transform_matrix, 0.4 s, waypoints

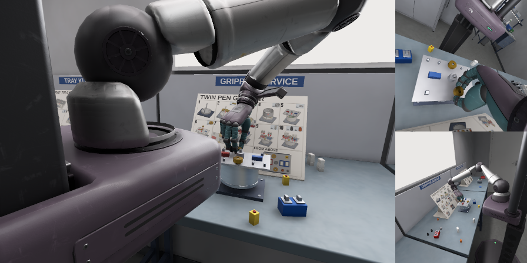R 466 35 114, 0 0 -100, -99 15 0, 21, tips 15 27 124, 24 63 125, 7 63 125, -10 41 66, -22 39 59. Base. Camera -107 -240 311, 78 58 -23, 60 -80 1
matrix: -0.154 -0.988 -0.003 0.466 -0.988 0.154 0.002 0.035 -0.001 0.003 -1.000 0.114; gripper: 0.021; thumb: 0.015 0.027 0.124; index: 0.024 0.063 0.125; middle: 0.007 0.063 0.125; ring: -0.010 0.041 0.066; little: -0.022 0.039 0.059
base: 0.000 0.000 0.000

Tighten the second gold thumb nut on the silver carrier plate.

matrix: -0.734 -0.679 -0.003 0.466 -0.679 0.734 0.001 0.036 0.002 0.003 -1.000 0.114; gripper: 0.005; thumb: 0.016 0.042 0.121; index: 0.022 0.056 0.123; middle: 0.006 0.055 0.122; ring: -0.010 0.041 0.061; little: -0.020 0.039 0.055
